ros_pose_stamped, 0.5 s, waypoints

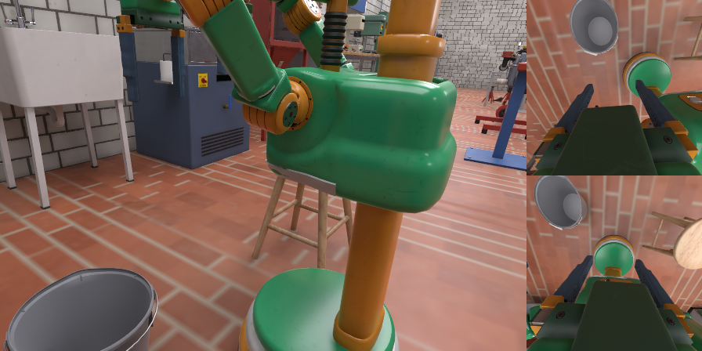R 277 22 765, 0 0 -100, 0 -100 0, 80. L 235 275 732, 0 0 -100, 0 -100 0, 80. Camera -213 631 796, 51 -78 -35, -83 -56 4
right_pose: {position: {x: 0.2774, y: 0.0221, z: 0.7651}, orientation: {x: 1.000, y: 0.000, z: -0.001, w: 0.000}}
right_gripper: {position: 0.0800}
left_pose: {position: {x: 0.2354, y: 0.2753, z: 0.7316}, orientation: {x: 1.000, y: 0.000, z: -0.001, w: 0.001}}
left_gripper: {position: 0.0800}

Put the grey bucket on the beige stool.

right_pose: {position: {x: 0.2779, y: 0.0222, z: 0.7651}, orientation: {x: 1.000, y: 0.000, z: 0.000, w: 0.000}}
left_pose: {position: {x: 0.2710, y: 0.3611, z: 0.6322}, orientation: {x: 0.984, y: 0.168, z: 0.016, w: 0.048}}
